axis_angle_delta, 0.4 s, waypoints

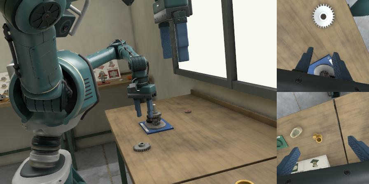R 354 -325 376, 0 0 -100, 0 100 0, 110. L 332 130 117, 0 1 -100, -75 67 0, 44. Base. Camera 195 -880 420, 12 97 -20, 98 -15 -14

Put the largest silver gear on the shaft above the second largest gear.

right position: 0.0 0.0 0.0
left position: -3.4 -6.6 -5.1; rotation: -0.02 0.02 -1.00 7.8
base: 0.0 0.0 0.0
